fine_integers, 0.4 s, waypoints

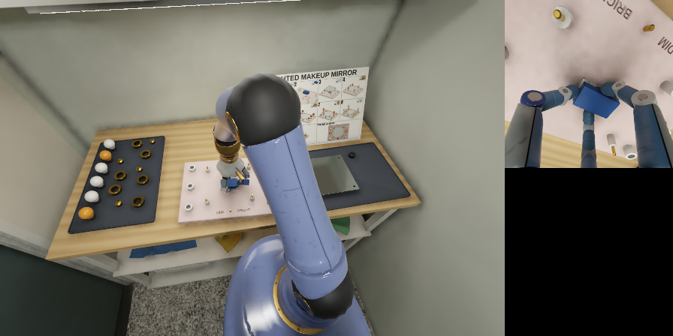R 450 151 39, 0 1 -100, 5 100 1, 38, tips 0 -24 145, 25 14 146, -25 14 146. Base. Camera 13 140 705, 59 -9 -80, -15 -99 0
44989,15097,3883,791,31389,169,3826,0,-2435,14526,2490,1386,14635,-2485,1406,14641,0,0,0

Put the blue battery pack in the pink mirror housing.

44965,15159,3733,876,31386,96,6419,0,-4144,14613,3474,2053,14593,-3481,2025,14601,-13,13,0
